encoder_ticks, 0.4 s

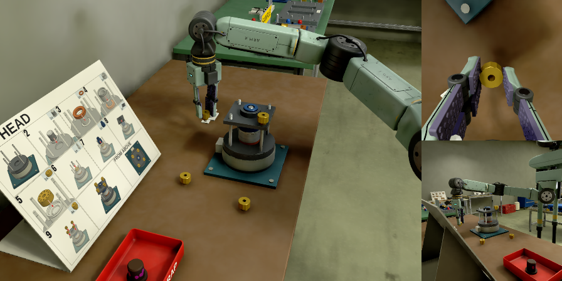R joints 57 98 -84 68 -84 99 51, 803 -244 81, 0 0 -100, 64 77 0, 26. Torso joints 617. Base. Camera 451 714 643, 28 -79 -55, -95 -32 -1
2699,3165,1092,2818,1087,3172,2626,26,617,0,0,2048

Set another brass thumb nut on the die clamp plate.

2716,3192,1120,2847,1108,3204,2450,16,617,0,0,2048
